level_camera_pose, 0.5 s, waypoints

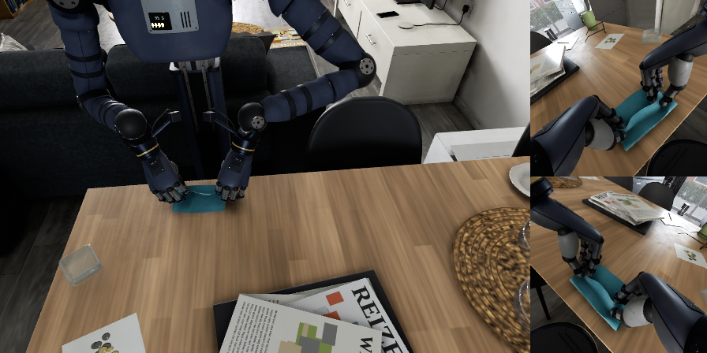R -240 699 627, 25 94 24, 36 14 -92, 1, tips 15 38 125, 21 54 126, 4 55 125, -12 54 122, -28 57 110. L -136 700 626, -27 94 21, 23 -14 96, 0, tips 14 -40 125, 21 -53 126, 4 -55 125, -13 -54 121, -28 -56 110. Camera 722, -2 72 69, 100 3 0
R440675407525594524536514408001t500500500i500500500m500500500r500500500l500500500 L466675407473594521523486596000t500500500i500500500m500500500r500500500l500500500

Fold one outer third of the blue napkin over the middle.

R441674404527596492537482409026t500488499i500512499m501512500r500514500l500512500 L466675403475596488523518596025t502512500i500487499m500488500r500487500l501488500
